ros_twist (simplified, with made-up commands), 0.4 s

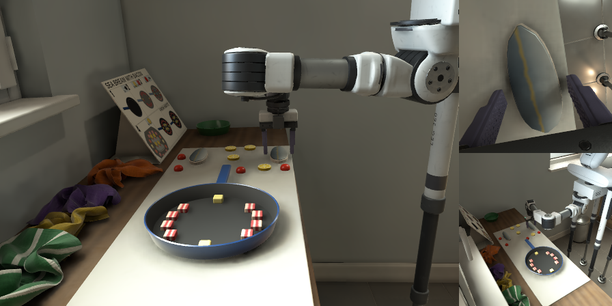R 529 -280 35, 0 0 -100, -100 -1 0, 68. Base. Camera 538 806 391, 12 -94 -31, -99 -11 -6

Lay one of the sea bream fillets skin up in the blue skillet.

twist: {linear: {x: 0.000, y: 0.000, z: -0.013}, angular: {x: 0.00, y: 0.00, z: 0.00}}
gripper: {position: 0.049}
cmd_vel: {linear: {x: 0.000, y: 0.000}, angular: {z: 0.000}}
